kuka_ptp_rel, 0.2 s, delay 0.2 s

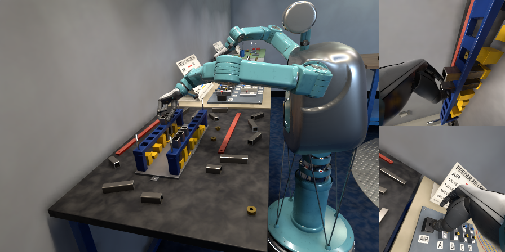R joints 146 59 -116 116 -100 82 -106, 517 -302 222, 0 0 -100, 94 -34 0, 28, tips 15 17 124, 15 76 125, 7 44 74. L joints 116 22 -115 80 -129 82 -128, 674 248 122, 6 65 -76, -100 1 -6, 12, tips 16 -28 124, 15 -64 125, 6 -45 63. Torso joints 229. Base. Camera 243 1163 502, 30 -87 -39, -95 -29 -8

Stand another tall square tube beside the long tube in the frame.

R: GRIP(27.9)
L: PTP_REL {A1 0.04, A2 0.01, A3 -0.01, A4 0.07, A5 0.01, A6 0.04, A7 0.03}
L: GRIP(20.0)
L: SET_thumb({thumb_x -0.3, thumb_y 6.0, thumb_z 0.1})
L: SET_index({index_x -0.3, index_y -5.5, index_z 0.1})
L: SET_middle({middle_x 0.0, middle_y 0.1, middle_z 2.0})
